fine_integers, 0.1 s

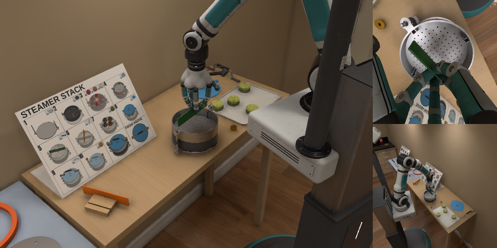R 414 227 1030, -1 1 -100, -27 96 1, 80, tips 0 -119 127, 7 -3 146, 8 9 149, -8 9 149, -7 -4 146. Base. Camera -522 874 1763, 68 -44 -58, -55 -83 -2
41379,22666,103006,4208,-31055,-127,7976,0,-11910,12662,686,-347,14552,810,949,14878,-756,940,14895,-706,-360,14556,0,0,0

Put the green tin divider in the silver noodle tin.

41661,21570,101708,4212,-31077,-21,6531,0,-11903,12669,-499,22,13747,408,592,14646,-237,493,14582,439,-23,13803,-9,13,0
